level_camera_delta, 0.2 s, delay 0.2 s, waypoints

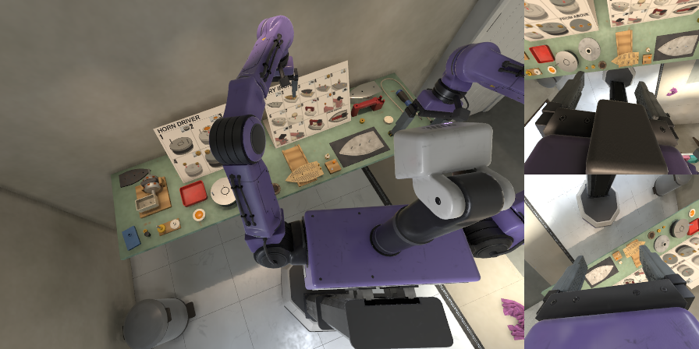R 375 637 415, -25 94 -23, -96 -27 -5, 94. L -4 641 597, 0 100 0, 100 0 4, 94. Base. Camera 1108, -8 90 43, 100 9 0

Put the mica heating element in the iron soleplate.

R396528525468511551500 L500500500500500500500
